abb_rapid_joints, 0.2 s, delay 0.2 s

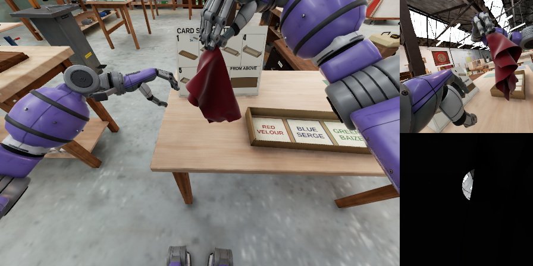R joints 110 20 -48 59 141 -100 -64, 485 -10 1175, -36 53 -76, -43 63 65, 0, tips 15 37 125, 21 51 126, 8 49 126, -13 47 122. L joints 64 49 -27 101 103 -48 -22, 548 122 999, 11 -63 -77, -63 55 -55, 52, tips 15 -13 124, 21 -80 125, 4 -80 126, -12 -80 122. Torso joints 402. Base. Camera 171 3 1275, 62 3 -79, 4 -100 0
T_ROB_R: MoveAbsJ [109.5,19.5,-48.0,59.3,140.9,-100.4,-64.1], vmax, fine, tool0;
T_ROB_R: g_MoveTo 0.0;
T_ROB_R: Set_thumb [15.4,37.2,124.8];
T_ROB_R: Set_index [21.1,50.7,125.8];
T_ROB_R: Set_middle [7.7,49.5,126.3];
T_ROB_R: Set_ring [-12.6,46.8,121.9];
T_ROB_L: MoveAbsJ [63.8,48.9,-27.2,101.4,103.4,-48.2,-22.3], vmax, fine, tool0;
T_ROB_L: g_MoveTo 52.0;
T_ROB_L: Set_thumb [15.5,-12.9,124.4];
T_ROB_L: Set_index [21.0,-79.8,125.4];
T_ROB_L: Set_middle [4.1,-80.1,125.5];
T_ROB_L: Set_ring [-12.2,-80.5,121.6];
Set_torso [402.1];
Set_base [0.0,0.0,0.0];

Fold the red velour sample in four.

T_ROB_R: MoveAbsJ [110.8,19.6,-47.1,59.7,141.5,-100.0,-61.7], vmax, fine, tool0;
T_ROB_R: Set_thumb [19.4,71.3,108.1];
T_ROB_R: Set_index [18.8,30.5,115.8];
T_ROB_R: Set_middle [4.7,38.4,119.3];
T_ROB_R: Set_ring [-12.6,47.2,121.5];
T_ROB_L: MoveAbsJ [58.2,51.3,-25.5,105.1,106.0,-42.6,-8.0], vmax, fine, tool0;
T_ROB_L: g_MoveTo 50.1;
T_ROB_L: Set_thumb [15.5,-13.9,124.4];
T_ROB_L: Set_index [21.1,-78.8,125.4];
T_ROB_L: Set_middle [4.1,-79.5,125.5];
T_ROB_L: Set_ring [-12.3,-79.9,121.6];
